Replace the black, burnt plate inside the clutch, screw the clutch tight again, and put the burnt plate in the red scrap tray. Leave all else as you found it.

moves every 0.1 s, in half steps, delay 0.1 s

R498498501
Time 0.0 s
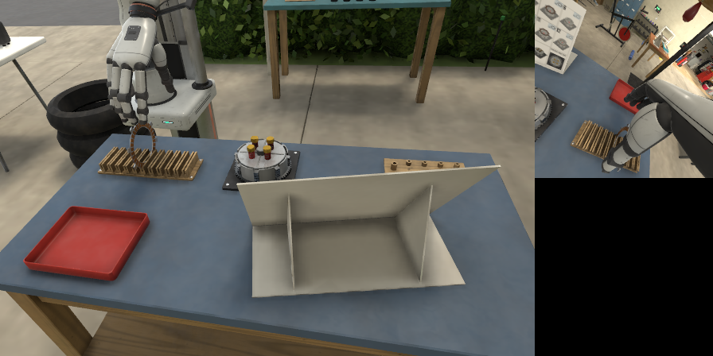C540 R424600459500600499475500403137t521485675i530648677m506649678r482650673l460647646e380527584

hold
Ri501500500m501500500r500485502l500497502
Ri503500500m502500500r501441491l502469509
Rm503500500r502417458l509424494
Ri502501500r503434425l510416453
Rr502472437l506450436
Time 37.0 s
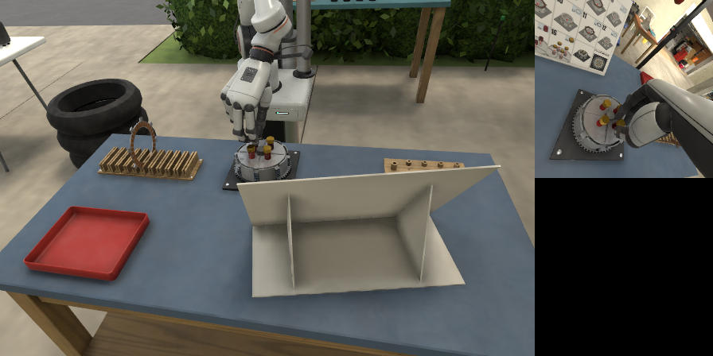C540 R484630458494600500453497412011t522550676i534582678m509581677r485561580l469560572e484516578

R497500503499464498500
R499500502499464498500
R499500502499468498500
R498500501501472498500
R499500502501476498500
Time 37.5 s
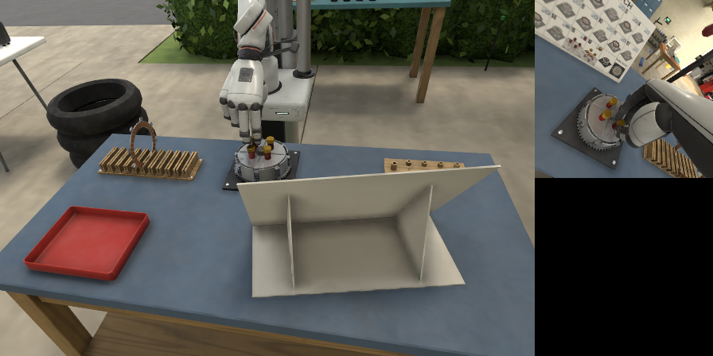C540 R484630458495600498485497401011t521550676i534582678m509581677r485561580l469560572e485516584

R499502502501478498500
R499500502501478498500
R499500502501478498500
R499500502501476498500
R499500502499476498500
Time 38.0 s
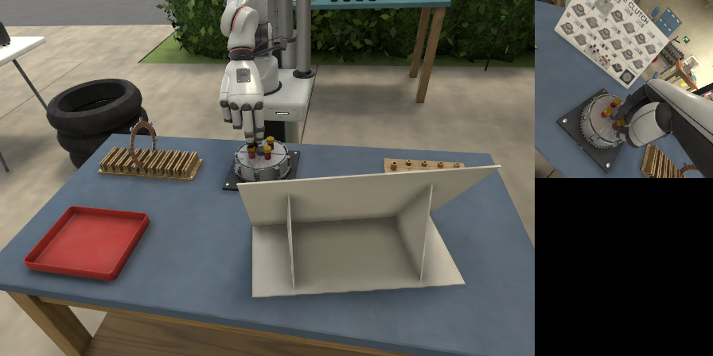C540 R484630458496600497507497400011t522550676i534582678m509581677r485561580l469560572e486516583

R499500502499476498500
R499500502500472500500
R500500500500464500500
R500500500501462498500
R500500500501462498500
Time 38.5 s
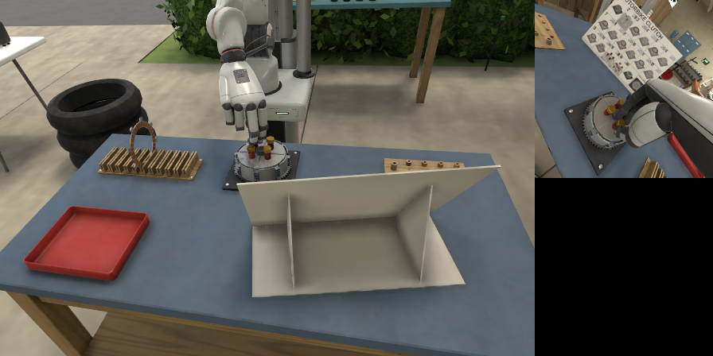C540 R483630458496600495532497405011t522550676i534582678m509581677r485561580l469560572e486516579

R500498500501462498500
R500498500501456498500
R500500500501440498500
R500498500502426499500t501512496m500497499
R498498499502412499500
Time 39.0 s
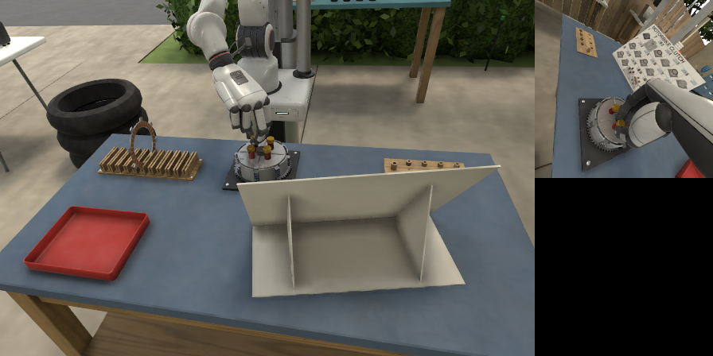C540 R483630458499600494569496428011t522549676i534581678m509581677r485561580l469560572e484515568

R498498499502400499500
R498498499502396499500
R499498498504394499500
R499498498506422502500
R500498500506466502500
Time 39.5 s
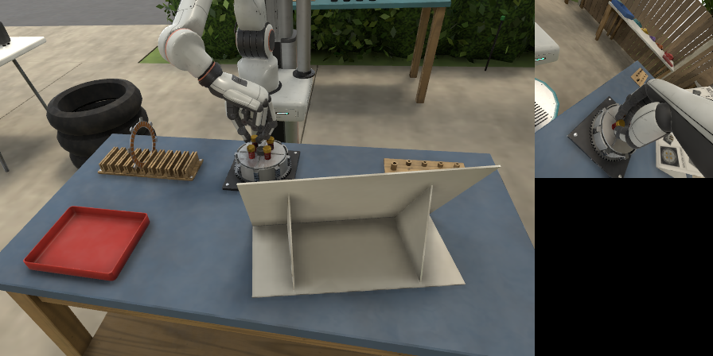C540 R483630458504600494599497511011t522549676i534581678m509581677r485561580l469560572e476521541

hold
R499498502502500501500
hold
R499498502t499512497m500498500
Rt500506499i499496499m500499500
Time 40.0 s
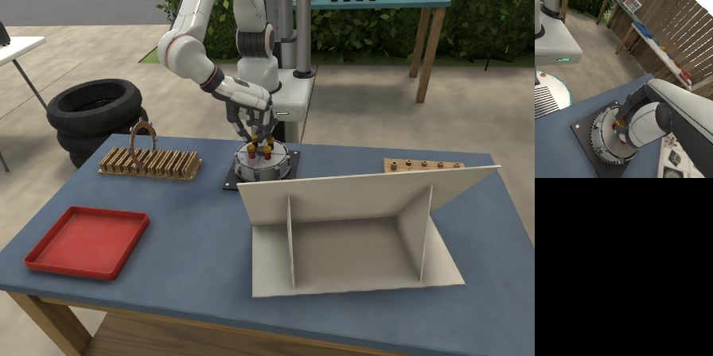C540 R483630457504600496597497526011t522549676i534582678m509580677r485561580l469560572e475523536

R499498504t501500500i500499500m500500499
Rt500499500i500501500m500501500
Rt500499500i500502500m500502500
Rt500498500i500502500m500503500
Ri500502500
hold
Rt500501500m500503501
R499494504500528500500
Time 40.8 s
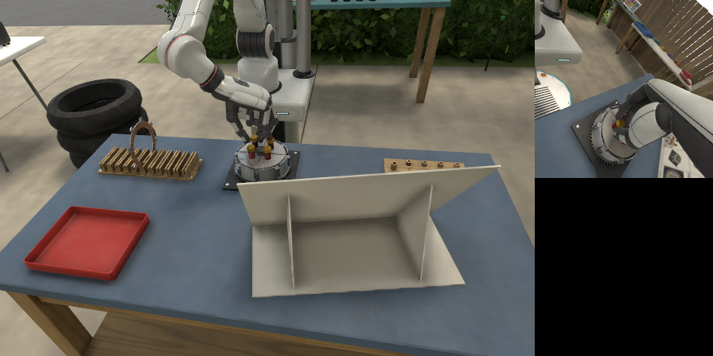C540 R483630458504600497597497526017t522546677i534585678m509582676r485561580l469560572e475523536

R501484504500570500500
R500480506499598502500
R500484506498606501500i500502500m500502500r500497504l501497503
R501490504496600501500t499499500r501496505l500498504
R501494504496588501500r500500507l501497508
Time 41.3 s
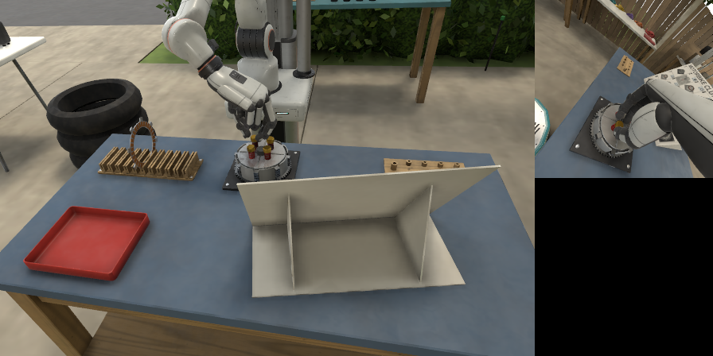C540 R483627458501600497593498463018t522547677i534586678m509586677r485560581l469559573e479517555

R503496503498580501500r500499505l501499505
R501498502498564501500
R501498502495550503500r500500503l501500502
R499498502497542503500m500500501r500501504l500500502
R499498502497540503500r500500503l500500502
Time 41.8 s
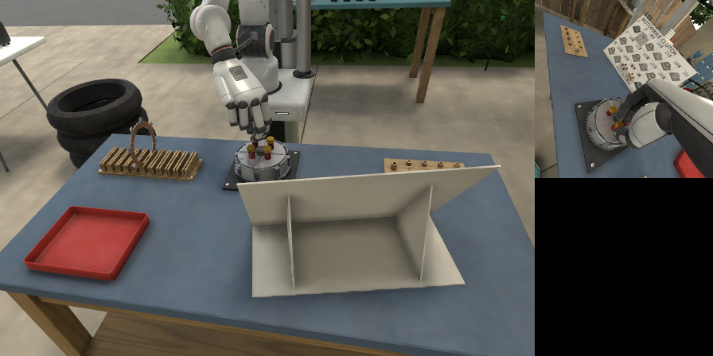C540 R484627458499600497549498413020t521546677i534587678m509587677r486557589l469556581e486515575

R500498500498538501500r500500503l500500502
R502498501499536502500r500499502l501500502
R500498500499530502500
R500498500498526501500l501499501
R500498500499526502500
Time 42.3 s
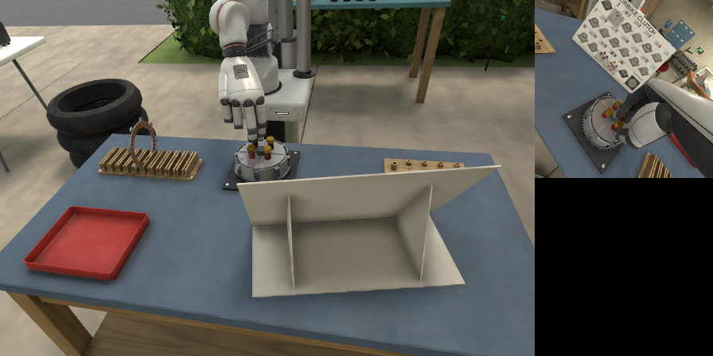C540 R484627459498600498517498401020t521546677i534587678m509587678r486557593l470556584e486516583

R499500502499526502500
R500500500499526502500
R500498500499526502500
R500498500499526502500
R500498500499528502500
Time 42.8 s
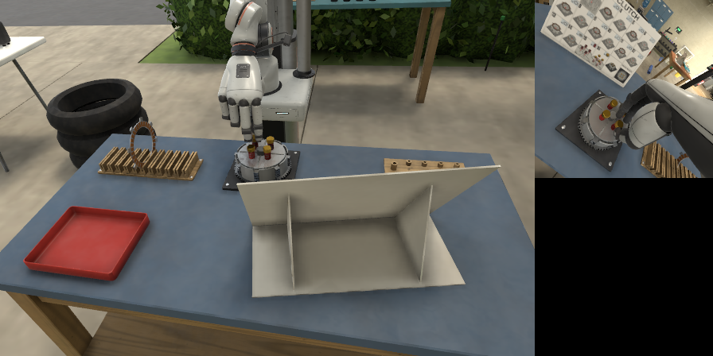C540 R484627459497600498492497400020t521546677i534587678m509587678r486557594l470555584e485516585

R500500500501534502500
R500498500501536502500
R498498499500538500500
R498500499500538500500
R500500500499538502500
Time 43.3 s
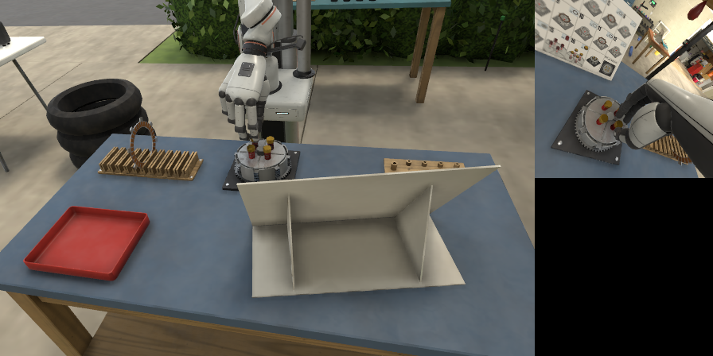C540 R484626459497600499461498408020t521546677i534587678m509587678r486557594l470555584e484516583

R501500498501556502500
R501500498502578501500
R501500496502592501500
R499502498502602501500
R499502498504606501500
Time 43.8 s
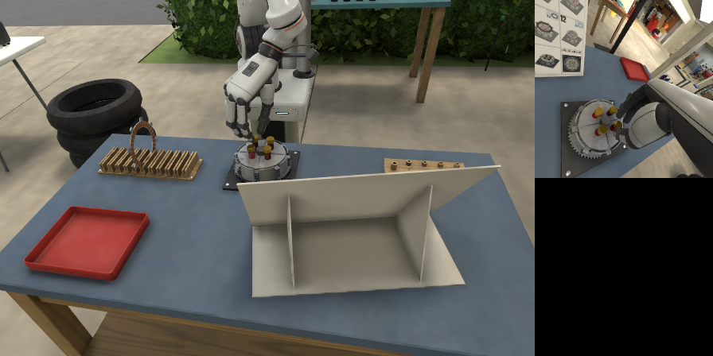C540 R484626458497600500416498446020t521546677i534587678m509587678r486557594l470555584e486515568

R500502500504606501500
R500504500504606499500
R500504500504608499500
R498504501504608499500
R498502501503606497500
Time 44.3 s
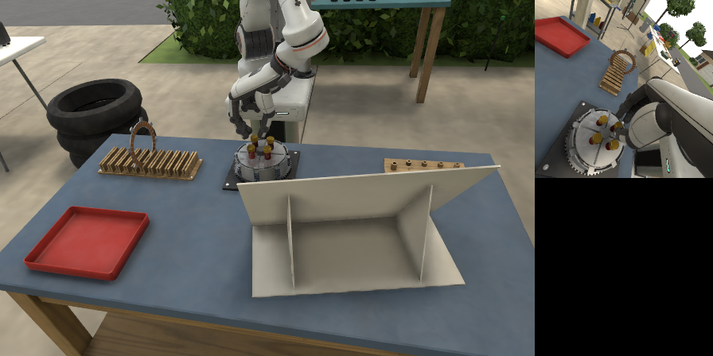C540 R484626457499600502409498542020t521546677i534587678m509587678r486557594l470555584e494522539

R498502501501608496500
R497502503501606496500
R497504503501606496500
R497504503501606496500
R497508503499608496500
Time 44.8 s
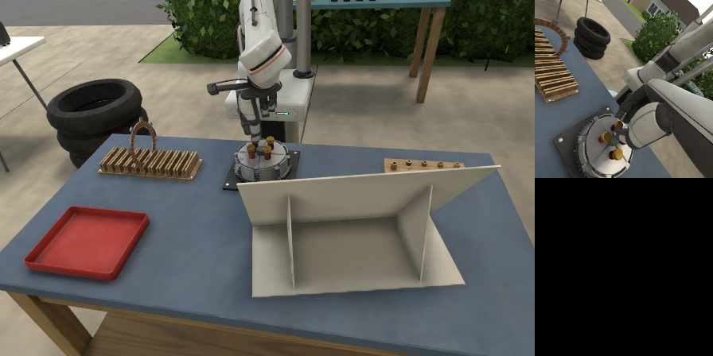C540 R484627457502600502486498599020t521546677i534587678m509587678r486557594l470555584e488531522

R496514505497604495500
R499512504497584495500
R499504502498542493500
R501498502
hold
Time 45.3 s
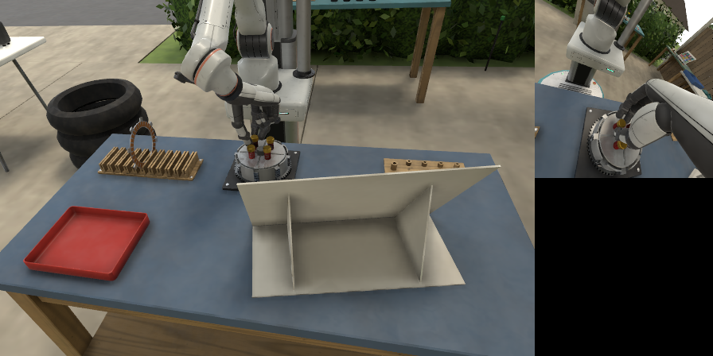C540 R483630458503600500560498580020t521546677i534587678m509587678r486557594l470555584e478530523

hold
R502498501t500501500i500498500m500499500
Rt500505499i499496499m500497499r500500498l500501499
Rt500505500i500494500m500494500r500500501l500501500
R501498502i500495500r500500501l500500501
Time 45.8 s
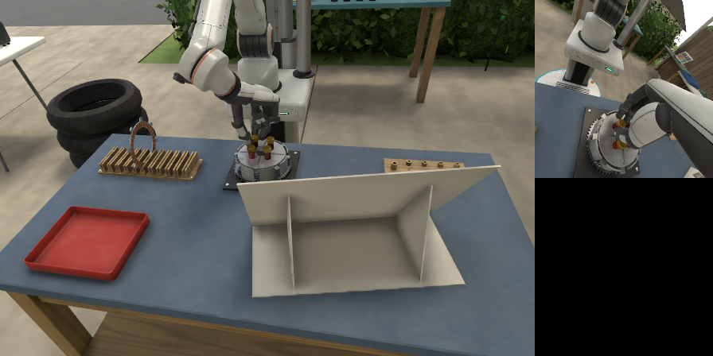C540 R483630457505600499560498580017t521547676i534585678m509586678r486557593l470555584e478530524

Rt500499500i500499500m500500499
Rt500505498i499498498m500499498r500500499l501500499
Rt501511497i499496498m500497498r500500496l501501496
R499498502500492500500t501513496i499494498m500495498r500500496
R499498502500456500500r500500496l501501496
